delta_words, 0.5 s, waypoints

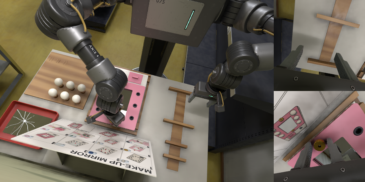R -39 723 235, 0 100 0, -72 0 70, 36. L 343 635 301, 0 100 0, -97 0 23, 74. Base. Camera 767, 9 88 47, 100 -10 0

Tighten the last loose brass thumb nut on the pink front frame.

R right 0 cw 3 close 36 B500500500
